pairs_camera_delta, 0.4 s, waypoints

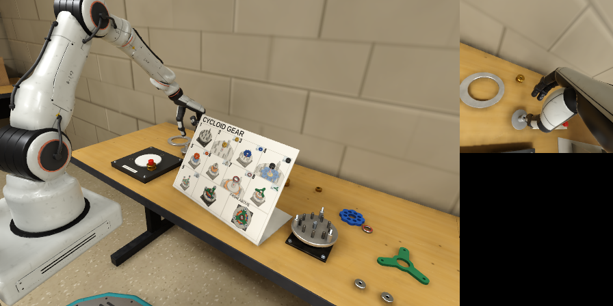R -186 -103 1237, -6 91 41, 83 -18 53, 50, tips 21 31 177, 33 102 178, 9 103 178, -14 57 93, -30 55 84. Base. Camera 565, 5 -90 -43

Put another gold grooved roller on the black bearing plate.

position x=+64 y=-12 z=+135 rotation rx=+1.8 ry=-8.0 rz=-4.1 grip=-1 thumb thumb_x=+0 thumb_y=+0 thumb_z=+0 index index_x=+1 index_y=+1 index_z=+0 ring ring_x=+0 ring_y=+0 ring_z=+0 little little_x=+0 little_y=+0 little_z=-1
